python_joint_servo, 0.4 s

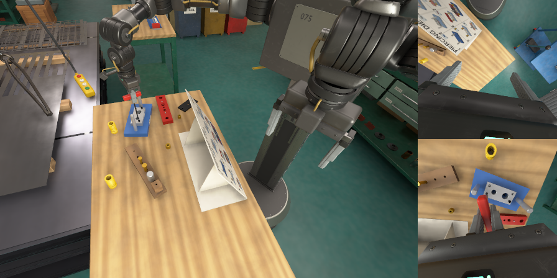R joints 87 63 -104 79 -74 1 -61, 494 -553 1034, 0 -1 -100, -21 -98 1, 15. L joints 122 17 -102 97 -85 31 168, 510 132 1317, 0 0 -100, 0 100 0, 110. Torso joints 918. Base. Camera 845 163 1635, -52 -40 -76, -67 74 6
right.servo_j([1.517, 1.091, -1.812, 1.380, -1.283, 0.021, -1.063])
right.gripper.move(0.015)
left.servo_j([2.135, 0.297, -1.781, 1.686, -1.476, 0.533, 2.929])
left.gripper.move(0.110)
torso.move(0.918)
base.move(0.000, 0.000, 0.000)

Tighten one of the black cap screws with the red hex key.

right.servo_j([1.513, 1.091, -1.811, 1.385, -1.280, 0.018, -1.059])
right.gripper.move(0.000)
